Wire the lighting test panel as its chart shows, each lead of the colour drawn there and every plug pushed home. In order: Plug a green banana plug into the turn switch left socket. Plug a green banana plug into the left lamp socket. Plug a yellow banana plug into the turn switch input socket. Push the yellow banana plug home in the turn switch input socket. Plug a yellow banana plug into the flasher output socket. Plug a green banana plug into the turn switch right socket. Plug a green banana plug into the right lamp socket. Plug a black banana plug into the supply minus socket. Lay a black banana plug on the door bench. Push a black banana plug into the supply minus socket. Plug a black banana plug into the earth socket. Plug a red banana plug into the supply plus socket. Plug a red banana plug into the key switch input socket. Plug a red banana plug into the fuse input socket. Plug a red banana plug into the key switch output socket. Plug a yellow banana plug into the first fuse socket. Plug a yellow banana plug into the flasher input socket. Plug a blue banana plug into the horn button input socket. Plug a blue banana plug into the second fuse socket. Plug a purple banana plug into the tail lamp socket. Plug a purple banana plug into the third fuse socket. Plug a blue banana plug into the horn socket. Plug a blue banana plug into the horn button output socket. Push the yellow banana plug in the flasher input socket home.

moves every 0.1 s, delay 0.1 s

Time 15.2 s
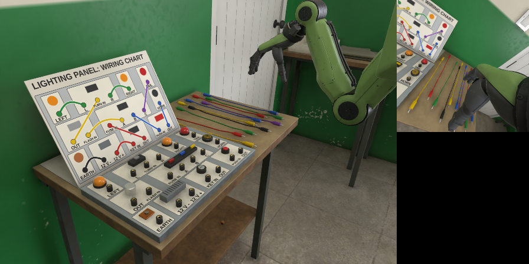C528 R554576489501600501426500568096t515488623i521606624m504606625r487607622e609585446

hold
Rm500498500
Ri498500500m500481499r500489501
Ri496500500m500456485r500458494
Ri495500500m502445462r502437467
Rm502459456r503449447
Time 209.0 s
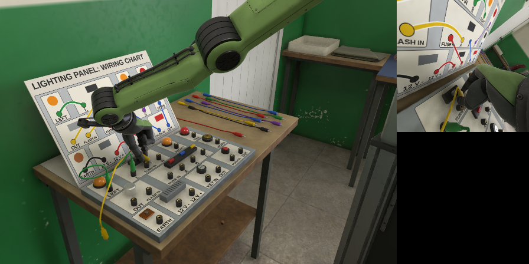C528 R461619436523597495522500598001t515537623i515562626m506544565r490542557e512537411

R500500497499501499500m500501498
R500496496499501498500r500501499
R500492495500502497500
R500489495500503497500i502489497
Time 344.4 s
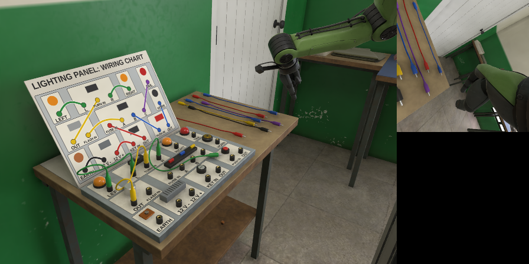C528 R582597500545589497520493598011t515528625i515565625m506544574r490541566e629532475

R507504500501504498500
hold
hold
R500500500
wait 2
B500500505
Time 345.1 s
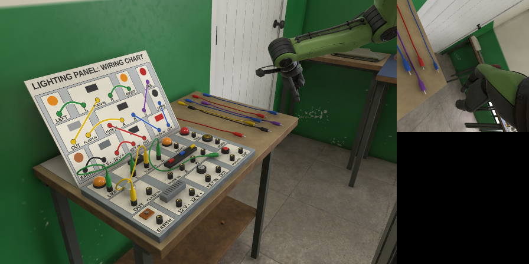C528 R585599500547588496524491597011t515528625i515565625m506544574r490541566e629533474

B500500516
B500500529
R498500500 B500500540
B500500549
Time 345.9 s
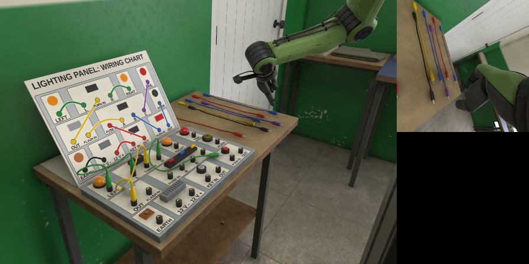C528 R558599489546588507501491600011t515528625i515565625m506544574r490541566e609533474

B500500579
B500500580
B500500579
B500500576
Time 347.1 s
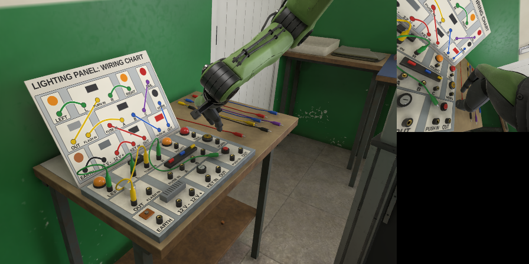C528 R510598442536588530449491586011t515528625i515565625m506544574r490541566e560533455

hold
hold
hold
hold
hold
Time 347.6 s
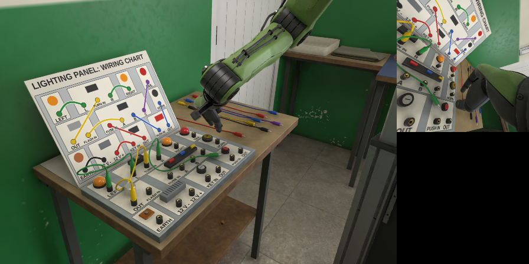C528 R510599442536588530449491585011t515528625i515565625m506544574r490541566e560533454

R500504500e500504500
R500511500e500511500
R500517500e500517500
R500517499e500518500
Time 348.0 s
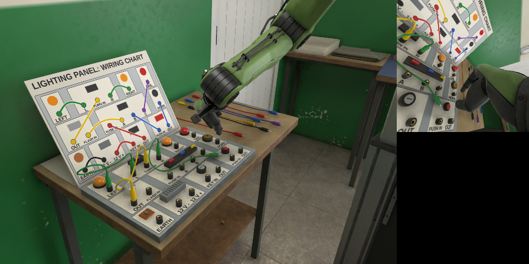C528 R510602442536588530449491585011t515528625i515565625m506544574r490541566e560535454

R500512499
hold
hold
hold
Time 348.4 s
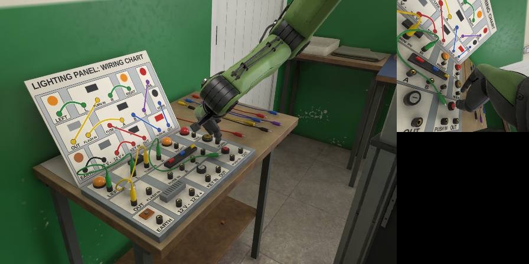C528 R510606442536588530449492585011t515528625i515565625m506544574r490541566e560540454

hold
R500503500500501500500t500502500i500499500
R500507499500502499500t500505499i500497499
R499514499499503499500t500501500i500499500
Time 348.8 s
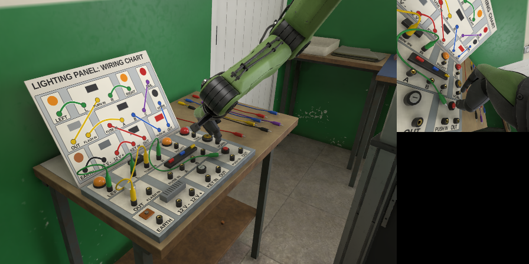C528 R510607442536588530450492586010t515529625i515565625m506544574r490541566e560540454

R499519500499504498500
R499521500499505498500
R499520500499505499500
R500518501498503502500
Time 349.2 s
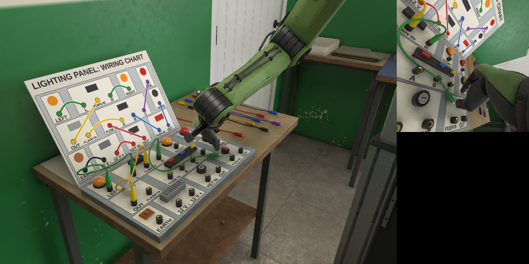C528 R510615442540588526455495589009t515530625i516564625m506544574r490541566e560544449

R501514501497501504500
R501511501497500505500
R501508500497500504500
R500506500498500503500
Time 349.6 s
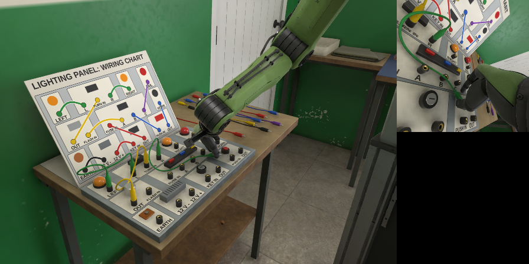C528 R510621442536591521457496590009t515530625i516564625m506544574r490541566e561545448

R500504499
hold
hold
hold
R500500501
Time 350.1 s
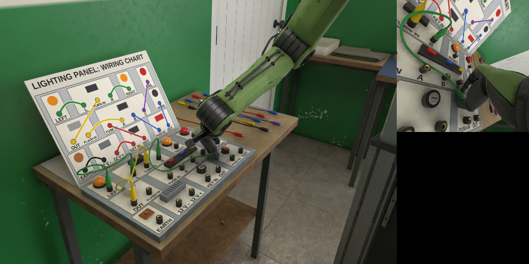C528 R510622441535592520457497590008t514531624i516564625m506544574r490541566e562545448

R500500502t502503500i500497500
Rt501504500i500496500
Rt501505500i500496500
Rt501505500i500495500
Rt501505500i500495500
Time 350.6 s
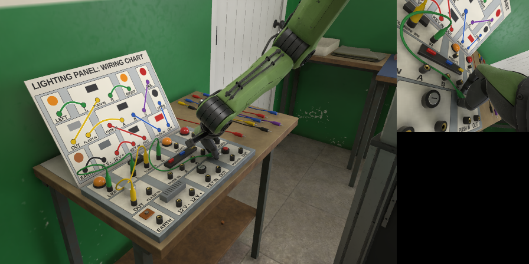C528 R510622441535592520457497590004t514533625i516561625m506544574r490541566e562545448

Rt502504499i501497499
Rt503512496i502490496m500500498r500500498
Rt503520492i503483492m500500497r500500497
Rt504522491i503481492
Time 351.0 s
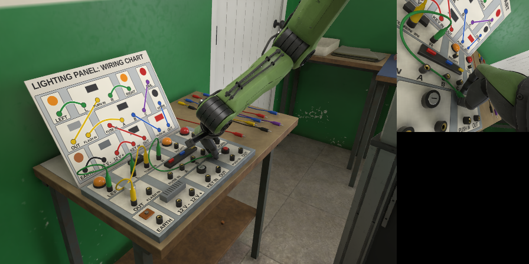C528 R510622441535592520457497590002t514535624i516559625m506544573r490541565e562545448

Ri503481492m500500497r500500497
Rt503515495i502487495m500500497r500500497
Rt502509498i501492498m500500497
Rm500500497r500501497
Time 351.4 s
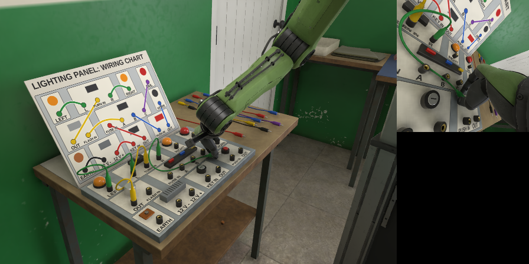C528 R510622442535592520457497590001t514536624i516559625m507544569r490541561e562545448

Rm500500497
Rm500500497r500501497
hold
Ri502490497m500500497r500501498
hold
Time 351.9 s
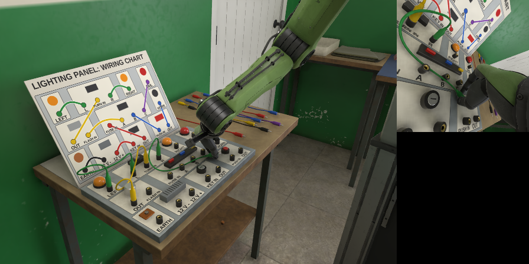C528 R510622442535592520457497590001t514536624i516559626m507544565r490542557e562545448

R500500499
hold
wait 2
R500499499
R500497499
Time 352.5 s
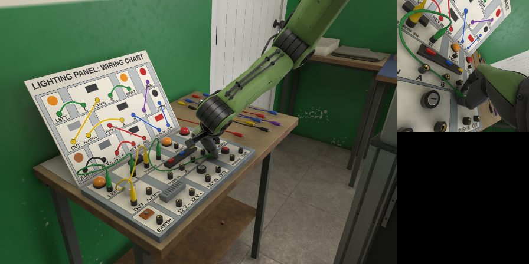C528 R510622442535592520457497590001t514536624i516559626m507544563r490543556e562545448

R501494500501500500500
R501491500502499500500
R501489499502499500500
R501488499502499499500
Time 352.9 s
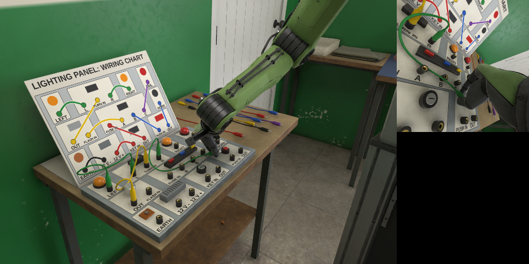C528 R510620442535591521457496590001t514535624i516559626m507544563r490543556e562544449

R501488499502499499500
R501489499502500499500
R501492499502500499500
R500495499
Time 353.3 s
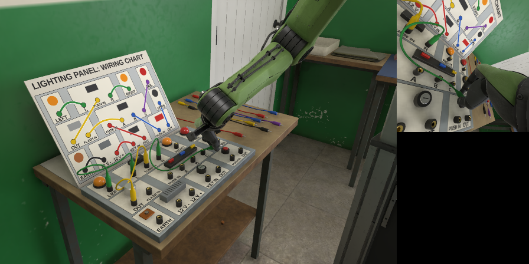C528 R510614441536590524456494590001t514535624i516559626m507544563r490543556e561543450

hold
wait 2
R500500500
R499499500500499501500t503509497m500501499
R497496501500497502500
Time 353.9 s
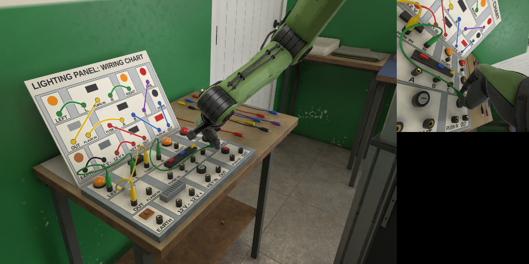C528 R510613441536590525456493589001t514535624i516559626m507544563r490543556e561543451

R494492502499494503500
R491487503499491505500
R488483504498487506500
R486480504498484507500
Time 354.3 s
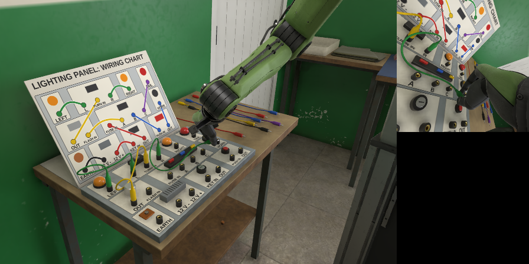C528 R507610442530592526449492586002t515535624i516559626m507545562r490543556e561540455

R486480504498483506500
R487481503499483505500
R487483502499482504500
R487486501499482504500
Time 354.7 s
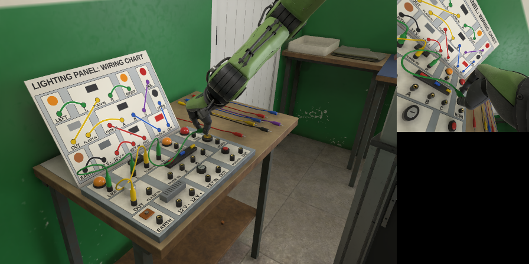C528 R501601443515594529430489571002t515535624i516559626m507545562r490543556e558528465

R486490502499481502500
R485493503499481501500
R485495503499481500500
R485497503499482499500
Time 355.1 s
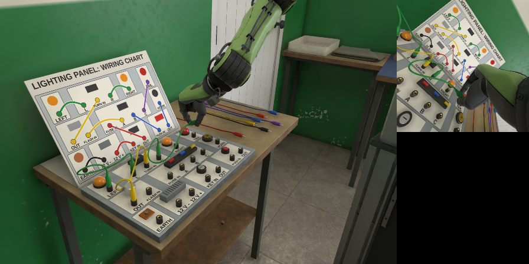C528 R494597444504595530414488549002t515535624i516559626m507545562r490543556e552514473

R484499504500482498500
R482500504499482498500e468464499
R480502503498482497500
R479506502497484495500
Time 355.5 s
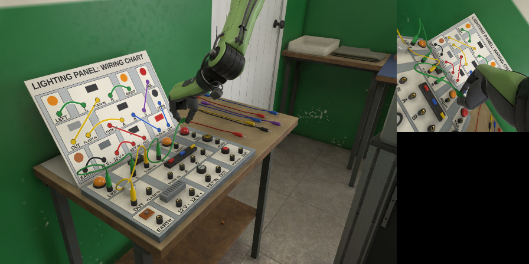C528 R487596445498596529403491524002t515535624i516559626m507545562r490543556e541500475

R479507503495486495500t502510497i501490496
R480507504493489495500t502512496i502487495
R481506505492491495500t502514495i502486494
R483506505491492495500t502516494i502484494
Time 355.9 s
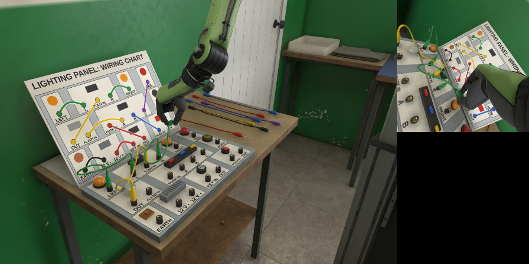C528 R479599446499598522400499503001t515535624i516559625m507545562r490543556e530490471

R484504505490493496500t503518493i503482493
R485501505490495496500t502512496i502488496r500501499
R487499506489496495500t501508498i501491497
R488498506488496495500
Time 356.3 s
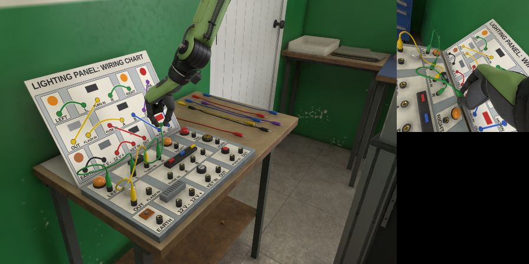C528 R472600447505600509400505493001t515536624i517559625m507545562r490543556e528488470

R489496506488496495500t502508498
R492493507488497495500
R494491507487498495500
R496489507486498496500
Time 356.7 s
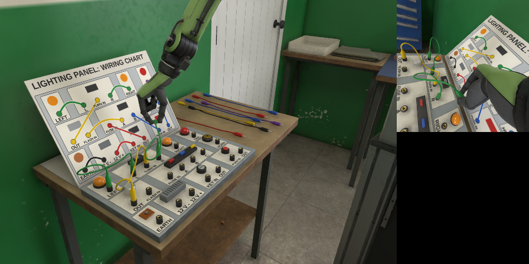C528 R468598449512599491402511486002t514535624i516559625m507545562r490544555e527488469

R497487507486498496500
R498484507486499496500
R499482507485499496500
R500480508484499497500
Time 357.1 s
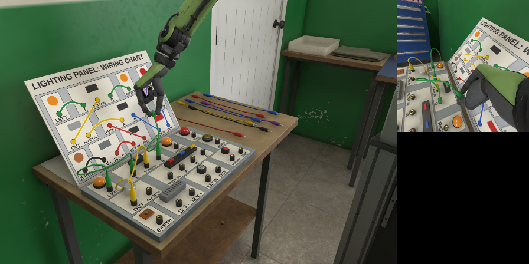C528 R467592452519594472403514481002t515535624i516559625m507545562r490544555e529490470

R501478508484500497500t502510497i502490497
R502476509484500497500t501512496i502488496
R503475510484500498500t501510497i501490497
R504477510484500499500t502512496i502488495
